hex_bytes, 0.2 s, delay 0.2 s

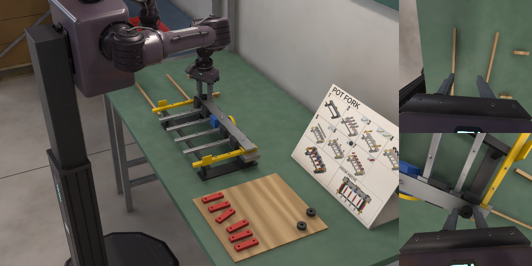R -4 976 1759, 0 100 0, -81 0 58, 36. L -229 935 1994, 0 100 0, 91 0 41, 54. Base. Camera 1084, -1 55 84, 100 3 0

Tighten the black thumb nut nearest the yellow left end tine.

8058057ED803801466ACA800800800800800800830800800800
